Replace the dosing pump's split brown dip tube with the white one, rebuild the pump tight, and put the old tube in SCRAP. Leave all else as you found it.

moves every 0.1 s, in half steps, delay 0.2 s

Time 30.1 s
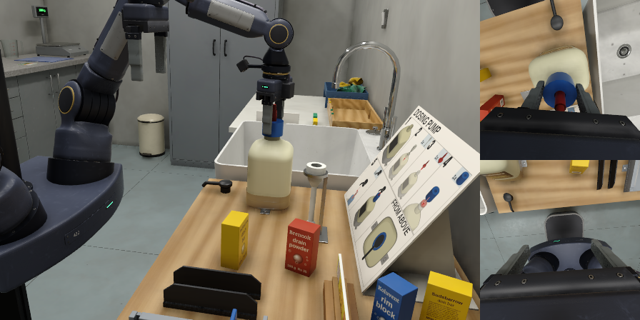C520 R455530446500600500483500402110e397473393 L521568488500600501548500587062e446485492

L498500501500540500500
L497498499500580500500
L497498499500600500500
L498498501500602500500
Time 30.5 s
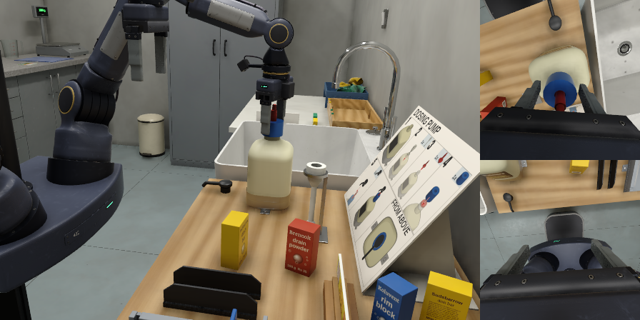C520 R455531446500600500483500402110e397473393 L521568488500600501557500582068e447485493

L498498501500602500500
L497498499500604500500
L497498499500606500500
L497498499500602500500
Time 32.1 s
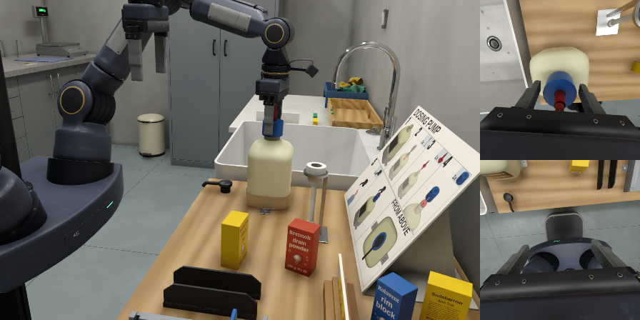C520 R455531446500600500483500402110e397473393 L521568488500600500458500409068e449488511

L497500499500604500500
L497498499500602500500
L497498499500604500500
L497498499500604500500
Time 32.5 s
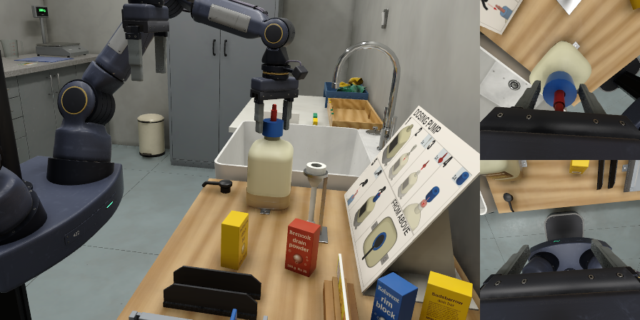C520 R455531446500600500483500402110e397473393 L521568488500600500408500460068e450489515

L497498499500604500500
L500498500500602500500
L500498500500602500500
L497498499500602500500
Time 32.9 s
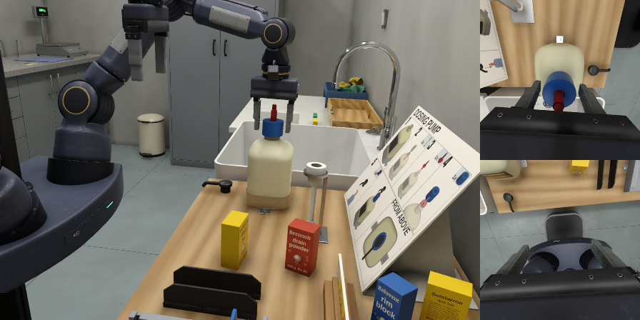C520 R455531446500600500483500402110e397473393 L521568488499600500406500533068e451491518

L497498499500602500500
L497500499500598500500
L497500499499562498500
hold
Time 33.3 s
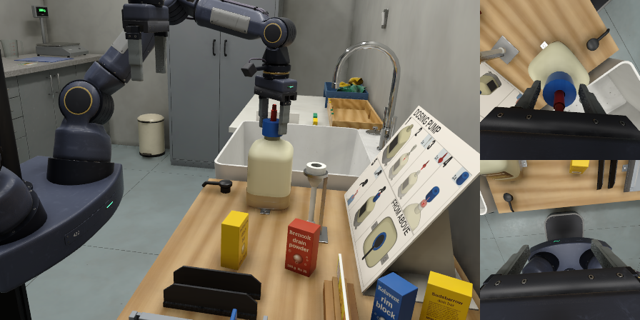C520 R455530446500600500483500402110e397473393 L521568488499600500453499588068e452493522

L497496499500504500500
hold
L499498498500500500460
L497498499500498500460
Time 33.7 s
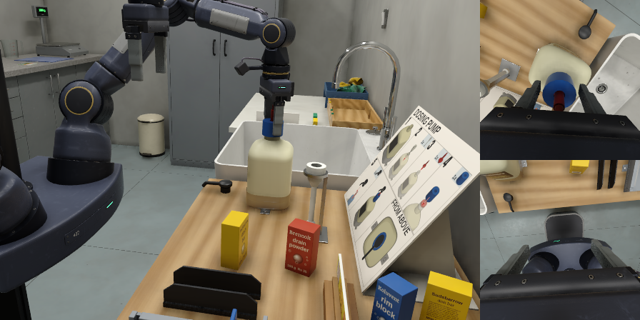C520 R455530446500600500483500402110e397473393 L521568488500600500479500598068e453494523

L497498499500498500460
hold
L497498499502500499460
L498498501502500499490
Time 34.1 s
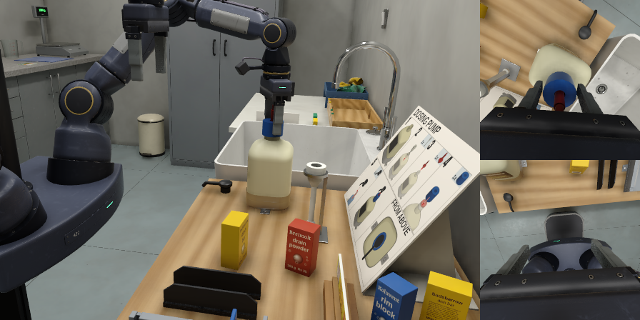C520 R455531446500600500483500402110e397473393 L521568488500600500478500598054e453494523

L498498501500500500490
L498498501500500500490
hold
hold
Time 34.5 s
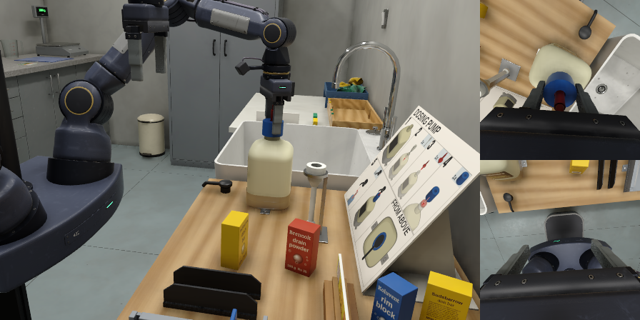C520 R455530446500600500483500402110e397473393 L521568488500600500478500598052e453494523

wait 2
L497498499500484500500
L497498499500468500500
L497498499500460500500
L497496499500460500500
L498496501500460500500
